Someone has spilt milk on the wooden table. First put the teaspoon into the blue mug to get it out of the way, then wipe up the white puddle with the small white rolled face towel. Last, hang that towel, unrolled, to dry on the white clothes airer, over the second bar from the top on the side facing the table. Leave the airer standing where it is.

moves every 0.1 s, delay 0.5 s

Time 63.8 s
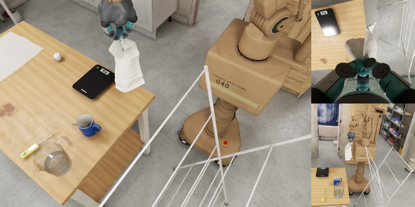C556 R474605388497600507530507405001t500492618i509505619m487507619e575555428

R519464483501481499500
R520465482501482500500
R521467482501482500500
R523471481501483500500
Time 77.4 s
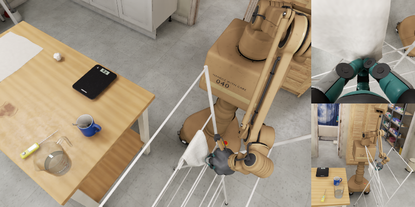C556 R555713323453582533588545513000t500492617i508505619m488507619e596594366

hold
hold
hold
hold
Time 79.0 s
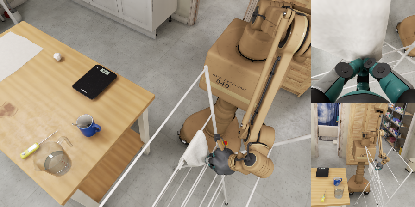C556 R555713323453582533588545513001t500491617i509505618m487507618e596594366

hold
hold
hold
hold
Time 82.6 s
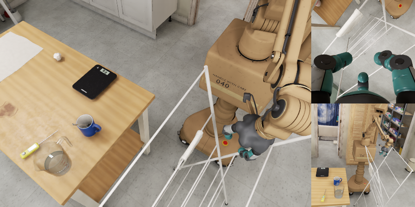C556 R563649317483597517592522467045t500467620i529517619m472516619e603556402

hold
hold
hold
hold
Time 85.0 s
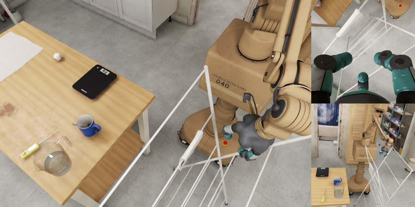C556 R563649317483597517592522467045t500467620i529517619m472516619e603556402

hold
hold
hold
hold
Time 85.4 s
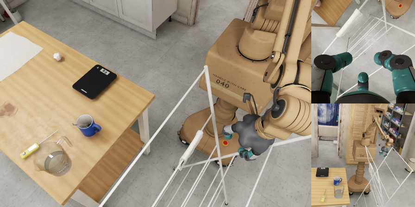C556 R563649317483597517592522467045t500467620i529517619m472516619e603556402

hold
hold
hold
hold
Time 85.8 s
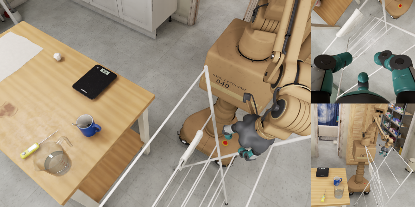C556 R563649317483597517592522467045t500467620i529517619m472516619e603556402

done
